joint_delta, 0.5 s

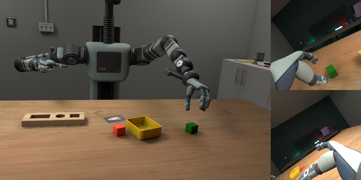R joints 138 109 42 142 1 23 -20, 463 -258 157, 61 79 -1, 79 -60 14, 81, tips 13 -11 103, 20 89 104, 5 89 105, -9 34 56. L joints 116 17 33 51 19 -2 -7, 787 237 78, 44 -24 -87, -87 -37 -34, 53, tips 13 -7 105, 20 -73 106, 5 -72 105, -8 -34 56. Torso joints 551. Camera 1483 -137 332, -94 21 -26, 21 98 6

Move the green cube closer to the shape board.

R500501501501501500500500t500500500i500500500m500500500r500500500 L382438500338463477508496t499499500i500503500m500501501r500500500
